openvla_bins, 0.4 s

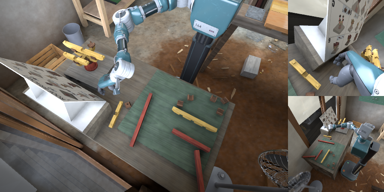R -191 -18 838, 0 49 87, -99 -9 5, 42, tips 15 18 124, 24 75 126, 7 76 126, -10 40 66, -22 39 59. Base. Camera 1707, 0 -47 -88

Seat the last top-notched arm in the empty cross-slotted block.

158 170 152 131 147 162 113 128 128 128 128 128 128 128 128 128 128 128 128 128 128 128 128 128 128
